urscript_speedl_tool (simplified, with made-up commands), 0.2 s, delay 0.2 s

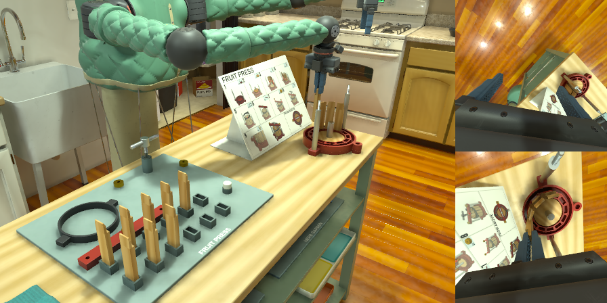R 327 421 1326, 0 100 0, 77 0 -64, 5. L 554 252 1601, 0 100 0, -16 0 -99, 110. Base. Camera 615, 0 45 89, 100 0 0

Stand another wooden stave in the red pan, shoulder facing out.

right: speedl(in_tool([0.000, -0.002, 0.010, 0.00, 0.00, 0.00]), a=5)
right: rq_move(255)
left: speedl(in_tool([-0.001, 0.001, -0.001, 0.00, 0.00, 0.00]), a=5)
left: rq_move(0)
set_base([0.000, 0.000, 0.00])
